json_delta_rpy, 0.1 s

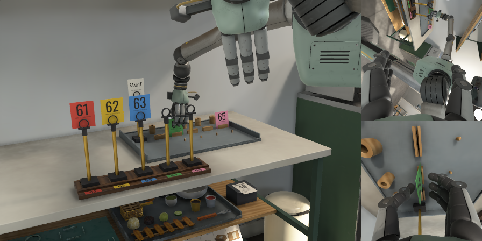R 641 -524 74, 10 12 -99, -69 73 2, 29, tips 0 -24 145, 23 22 147, 0 23 146, -23 23 146. L 206 366 495, 11 -87 -47, 24 -44 87, 126, tips 0 76 145, 23 -74 147, 0 -74 147, -23 -74 147. Base. Camera 101 1000 527, 31 -91 -27, -95 -31 -3

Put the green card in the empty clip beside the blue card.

{"right": {"grip": 0.22, "thumb": {"thumb_x": 0.0, "thumb_y": 2.4, "thumb_z": 0.1}, "index": {"index_x": 0.0, "index_y": -2.5, "index_z": 0.1}, "ring": {"ring_x": 0.0, "ring_y": -1.3, "ring_z": 0.1}}}
